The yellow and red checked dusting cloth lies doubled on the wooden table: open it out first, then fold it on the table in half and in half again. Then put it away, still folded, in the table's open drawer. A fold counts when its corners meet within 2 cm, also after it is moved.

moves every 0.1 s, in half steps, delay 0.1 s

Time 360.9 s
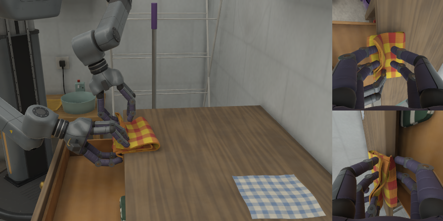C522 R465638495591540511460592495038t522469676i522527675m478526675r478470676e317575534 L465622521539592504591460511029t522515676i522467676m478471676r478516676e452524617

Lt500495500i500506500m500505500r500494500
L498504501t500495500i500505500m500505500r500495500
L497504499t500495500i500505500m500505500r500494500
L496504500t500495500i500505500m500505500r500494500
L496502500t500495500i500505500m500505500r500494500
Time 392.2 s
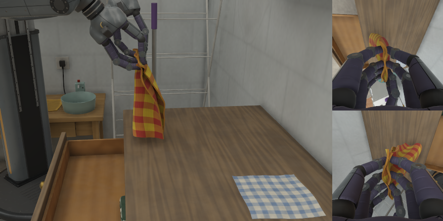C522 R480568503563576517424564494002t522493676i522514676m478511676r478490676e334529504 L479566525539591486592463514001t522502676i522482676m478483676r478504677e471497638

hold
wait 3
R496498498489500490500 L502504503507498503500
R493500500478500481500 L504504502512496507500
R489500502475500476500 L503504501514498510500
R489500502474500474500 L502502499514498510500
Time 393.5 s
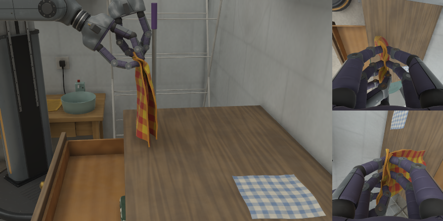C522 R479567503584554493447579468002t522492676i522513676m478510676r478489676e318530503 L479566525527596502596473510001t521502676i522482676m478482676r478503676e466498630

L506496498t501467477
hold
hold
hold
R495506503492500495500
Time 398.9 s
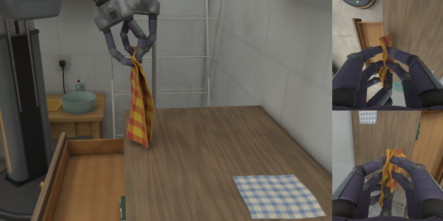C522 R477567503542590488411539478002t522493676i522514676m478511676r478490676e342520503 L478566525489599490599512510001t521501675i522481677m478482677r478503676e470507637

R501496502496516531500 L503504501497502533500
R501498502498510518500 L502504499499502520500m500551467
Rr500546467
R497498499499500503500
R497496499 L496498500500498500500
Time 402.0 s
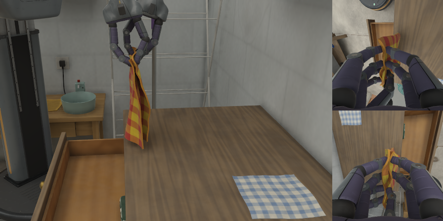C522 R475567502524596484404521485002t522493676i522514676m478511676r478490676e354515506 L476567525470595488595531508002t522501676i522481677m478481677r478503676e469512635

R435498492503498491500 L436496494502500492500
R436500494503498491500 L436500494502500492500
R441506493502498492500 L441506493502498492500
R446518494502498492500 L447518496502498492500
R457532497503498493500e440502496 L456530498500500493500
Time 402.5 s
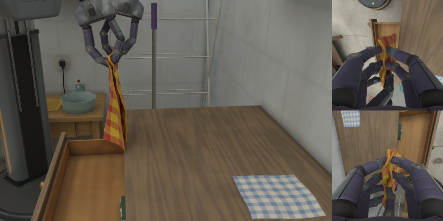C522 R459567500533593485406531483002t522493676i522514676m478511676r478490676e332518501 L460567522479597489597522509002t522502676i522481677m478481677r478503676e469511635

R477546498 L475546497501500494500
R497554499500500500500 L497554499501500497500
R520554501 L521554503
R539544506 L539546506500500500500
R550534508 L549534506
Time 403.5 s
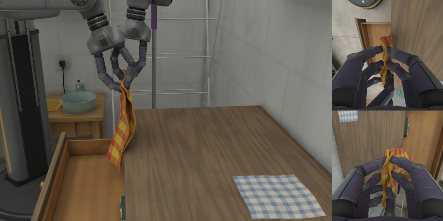C522 R470587502537592487408535483002t522493676i522514676m478511676r478490676e339524504 L470586524485598490598516509002t522502676i522481677m478482677r478503676e469517636

R556520506503500493500 L558524508500500493500
R554524506502498492500 L555526507501500490500
R551528505501498487500 L551528505501498487500t501482490i500529486m500530486r500473484
R549530506500498486500 L549530506503498486500t501479488i500534483m500535482r500468480
R549530506501498483500 L549530506502498484500t501484491i500526488m500528487r500475486
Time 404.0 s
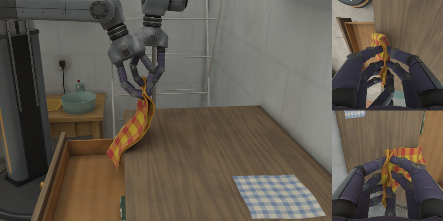C522 R486593504542590490410540483002t522493676i522514676m478511676r478490676e351529508 L486592526493599490599508511002t522502676i522481677m478482677r478503676e469518635

R551528505500498481500 L549530506501498483500
R549530506500498481500 L550530508502498482500t501480489i500531485m500533484r500470482
R550530508501498480500 L549530506502498482500t501482490i500529487m500530486r500473484
R549530506501498480500 L549530506503498479500t501484492i500526489m500528488r500475486
R550530504500496478500 L549530506503498475500t501480489i500531485m500532484r500470482
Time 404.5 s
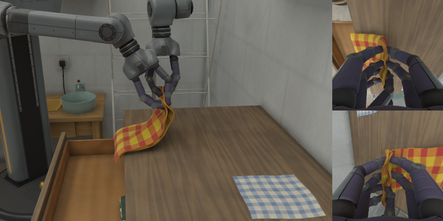C522 R500602505556582492418554481002t522493676i522514676m478511676r478490676e358535514 L501601528508599492599493512002t522502676i522481677m478482677r478503677e467518634

R551526505499496477500 L549526506503498475500t501481489i500530486m500531485r500471483
R554524506499496477500 L549524506503498475500t501483491i500526488m500528487r500475485
R555520507500494478500 L552520507503496475500m500527488r500475486
R554516506500494478500 L554516506504498476500
R548512505500494481500 L548512505503498479500
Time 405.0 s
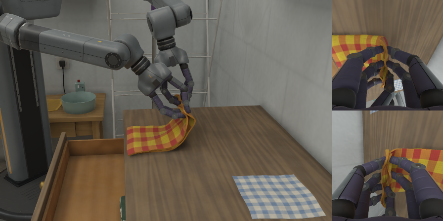C522 R516609507571571495430568478002t522493676i522513676m478510676r478490676e365543522 L516608529531595495595470514002t522502676i522481676m478482677r478504677e466519631

R540508503499494484500 L538510504502498482500t501481490i500528487m500530486r500472483
R520504501 L522504505501498487500t501478488i500533484m500534483r500467480
R504498500 Lt501475485i500537481m500539480r500463476
Lt501472482i500541477m500543476r500459471
Lt501469480i500545473m500547472r500455467
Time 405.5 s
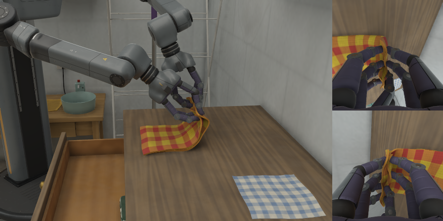C522 R525611508578563497438575475002t522492676i522513676m478510676r478490676e372547529 L524609530543590496590458514001t522502676i522482676m478482676r478504677e464519629

Lt501467477i500549469m500550468r500452462
hold
R494494502500500504500 L497496502499500506500
R487482501498504518500 L488488500496500517500
R480472499495508529500 L483478499495502525500
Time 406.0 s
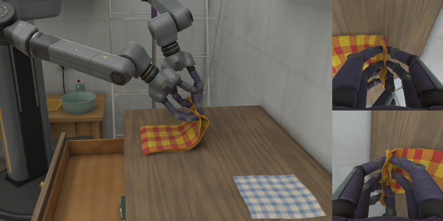C522 R524611508576565497436573476002t522492676i522513676m478510676r478490676e371547529 L523609530540592496591461514001t522502676i522482676m478483676r478504677e464519629

R477468498495510532500 L480474499494502528500
R476468499496510534500 L478474500495502529500
R473464498494508535500 L476470499493504530500
R473462498493508533500 L475466497492504532500r500453463
R473460498491508530500 L475464497491504530500
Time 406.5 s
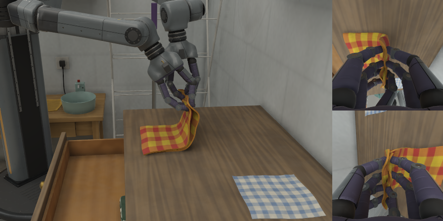C522 R517602507552584486416549479002t522493676i522514676m478511676r478490676e377532525 L517602529515598489598487513001t522502675i522482676m478482676r478503676e467519633

R474456500491508530500 L473462498490504528500
R473456498491506527500 L473462498491504527500
R475458497494506523500 L475462497493504526500
R476460499495506522500 L473464496495504522500
R475458497497504521500 L475464497498502518500t501469479i500547471m500548470r500455466
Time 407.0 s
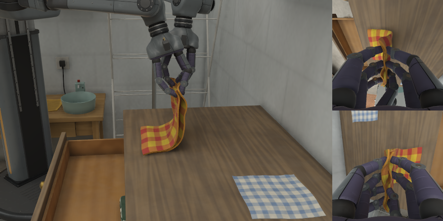C522 R509591506530593477405526482002t522493676i522514676m478511676r478490676e383521527 L509592529489598482599513509001t522501675i522481676m478482676r478503676e468519635

R475458497498504518500 L475462497498502516500t501474484i500541478m500542477r500461474
R476460499499504513500 L476462499497502514500t501480488i500533484m500534483r500469481
R480464499499502510500 L480468499498502511500t501484492i500526489m500527488r500475487
R484476498501502509500 L486478500500502507500
L492490498r500475486
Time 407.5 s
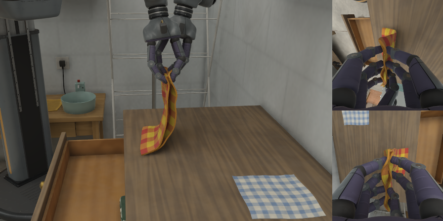C522 R502581506517595474402514485002t522493676i522514676m478511676r478490676e385514527 L502582528477595480597525507002t522502676i522481677m478482677r478503676e469517635

R500498500 L497498499501500502500
hold
hold
hold
hold
hold
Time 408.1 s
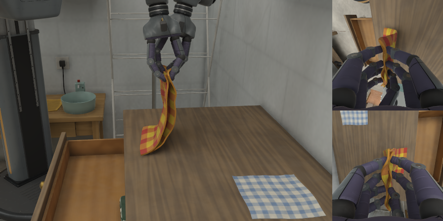C522 R502580506516595475402512485002t522493676i522514676m478511676r478490676e385513528 L502581528476595480596526506002t522502676i522481677m478482677r478503676e468517635

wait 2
R510512501499500498500 L511514502501500497500
R521526503500498493500 L521528503501498494500
R527532504500498493500 L524534504502498492500t501482490i500529486m500530486r500473484
R527532502500498493500 L525534503501498490500t501484491i500526488m500528487r500475486
R527530504501498490500 L524534504502498492500t501482490i500529487m500530486r500473484
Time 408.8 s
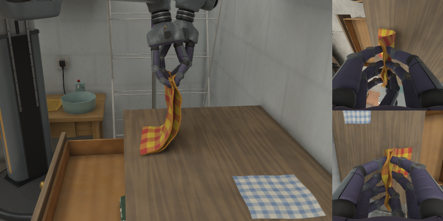C522 R506586506520595475403516484002t522493676i522514676m478511676r478490676e387516530 L506587528481596481597521508002t522502676i522481677m478482677r478503676e467518633

R524532504501498490500 L522536505502500492500t501484491i500526488m500528487r500475486
R521532503502496492500 L518538502500500493500t501480489i500531485m500532484r500470482
R520532501502496492500 L518538502500498493500t501477487i500536482m500537481r500466479
R523532502501498490500 L521538503502498492500t501474484i500540478m500541477r500462474
R525526503500498488500 L521532503502498492500t501471481i500544474m500545473r500458470
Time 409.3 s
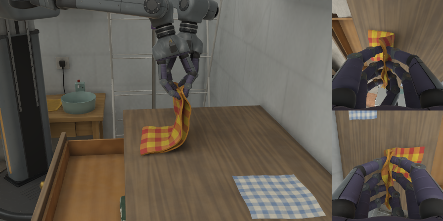C522 R513596507528593477405524482002t522493676i522514676m478511676r478490676e390520534 L512597529487597481599514509001t522502676i522481677m478482677r478503676e465521631

R525506503500498488500 L524514504502498492500t501469478i500548470m500549469r500455465
R525486503502498489500 L525494505t501467477i500550468m500550467r500453463
R517472501502498492500 L514478503501500497500
R506468501 L502474503501500497500i500549469
R500478500 L499484503
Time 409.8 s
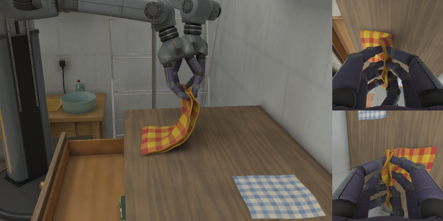C522 R519595508536591478407532480002t522493676i522514676m478511676r478490676e391521536 L518597529492598481599509510001t522501675i522481676m478482676r478503676e464520629

R499490498500500500500 Lm500550468
L498502501
hold
hold
hold
hold
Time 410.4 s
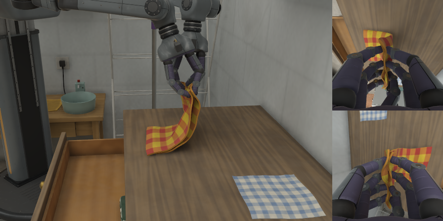C522 R519593508536591478407532480002t522493676i522514676m478511676r478490676e391521536 L518596529493598481599509510001t522501675i522481676m478482676r478503676e465519630

L497502502
R496490498 L494494502503500501500
R489476498503500501500 L488478500504500500500
R480460494 L483460499
R473452496503500501500 L478450500504500500500
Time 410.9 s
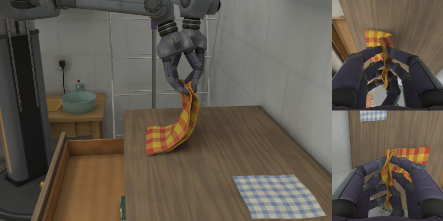C522 R518590508536591479407532480002t522493676i522514676m478511676r478490676e389520534 L517593529493598482599508510001t522501675i522481676m478482676r478503676e466518631

R471450495506500501500 L477446501506500498500
R472452494507500503500 L476448499509500499500
R473452496508500502500 L476448496507500500500
R473452496508500502500 L476448496508500502500
R475450495507500503500 L479446497508500502500
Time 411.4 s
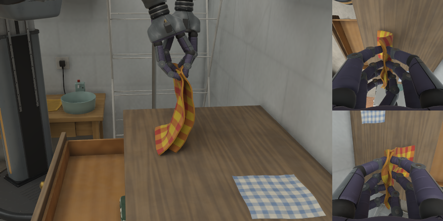C522 R511578507536592483407533482002t522493676i522514676m478511676r478490676e382516525 L511578529494599487599507511001t522501675i522481676m478482676r478503676e468512633

R479450497506500501500 L482446498506500501500t501469479i500547471m500548470r500455466
R484454498 L488450500t501474484i500540478m500542477r500461474
R490462499 L494460502t501480488i500533484m500534483r500469481
R496474500 L498474501t501484492i500526489m500527488r500475486
hold
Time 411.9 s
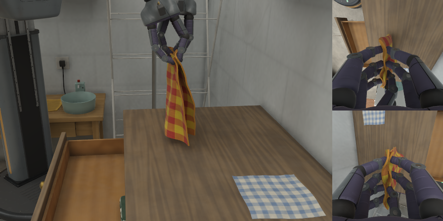C522 R507566506535592486407533483002t522493676i522514676m478511676r478490676e378512520 L507565528494599490599507511001t522502675i522481676m478482677r478503676e467505631

L500498500
hold
hold
R498498501
hold
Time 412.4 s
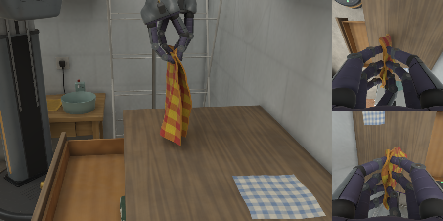C522 R507565506535593486407533483002t522493676i522514676m478511676r478490676e378512520 L507565528494599490599507511002t522502676i522481677m478482677r478504676e467505631

L501498502
hold
hold
hold
hold
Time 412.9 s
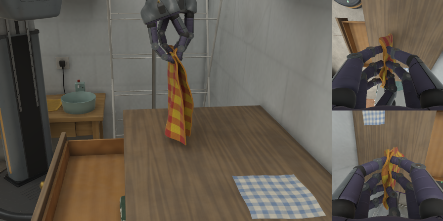C522 R507565506535593486407533483002t522493676i522514676m478511676r478490676e378512520 L507565528494599490599507511002t522502676i522481677m478482677r478504676e467505631

hold
hold
hold
hold
hold
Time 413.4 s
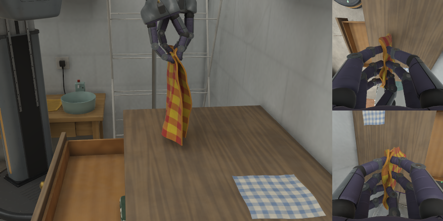C522 R507565506535593486407533483002t522493676i522514676m478511676r478490676e378512520 L507565528494599490599507511002t522502676i522481677m478482677r478504676e467505631

hold
hold
hold
hold
hold
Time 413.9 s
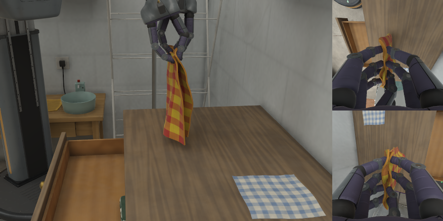C522 R507565506535593486407533483002t522493676i522514676m478511676r478490676e378512520 L507565528494599490599507511002t522502676i522481677m478482677r478504676e467505631

hold
hold
hold
hold
hold
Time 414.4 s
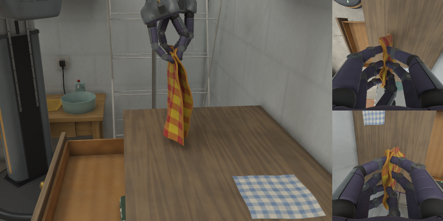C522 R507565506535593486407533483002t522493676i522514676m478511676r478490676e378512520 L507565528494599490599507511002t522502676i522481677m478482677r478504676e467505631

hold
hold
hold
hold
hold
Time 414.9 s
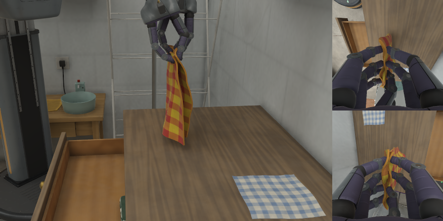C522 R507565506535593486407533483002t522493676i522514676m478511676r478490676e378512520 L507565528494599490599507511002t522502676i522481677m478482677r478504676e467505631

R513502501502498492500 L514502503502500489500
R525508503502496482500 L524508504502498482500
R513522501 L511520502
R492532498501500497500 L493532500
R475530497499502506500 L476534499500500504500
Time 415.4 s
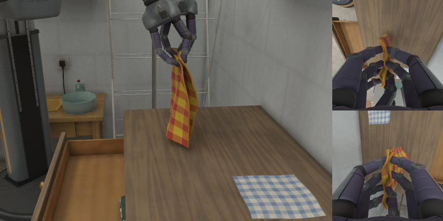C522 R510568506542590488410540482002t522493676i522514676m478511676r478490676e376515519 L510568529502600491599499512002t522502676i522481677m478482677r478504677e468504632

R462526496498502508500 L466526498499502510500
R456520495499502510500 L457520497499502513500
R455516496501502509500 L456518495499500513500t500480489i500531485m500532485r500470482
R456516495500500507500 L456518495499500510500t500481489i500530486m500531485r500471483
R458520494500500507500 L457522497500500507500t501480489i500531485m500532484r500470482
